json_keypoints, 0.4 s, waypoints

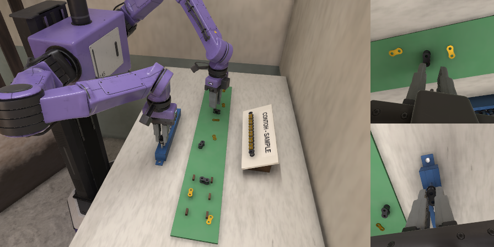R 401 -199 72, 0 0 -100, -99 -10 0, 14. L 524 61 60, 0 0 -100, -28 -96 1, 22. Base. Camera 656 -802 643, -22 75 -62, 96 28 0
{"right": {"points": [401.1, -199.5, 192.3, 418.5, -197.6, 72.4, 384.4, -201.1, 72.2]}, "left": {"points": [524.2, 61.6, 180.2, 517.8, 40.8, 60.3, 529.7, 81.3, 60.1]}, "base": [0.0, 0.0, 0.000]}

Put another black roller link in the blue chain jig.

{"right": {"points": [401.2, -200.0, 192.1, 416.1, -198.2, 72.2, 387.1, -201.1, 72.1]}, "left": {"points": [532.7, 70.9, 164.0, 529.8, 49.9, 44.0, 536.0, 91.8, 44.0]}}
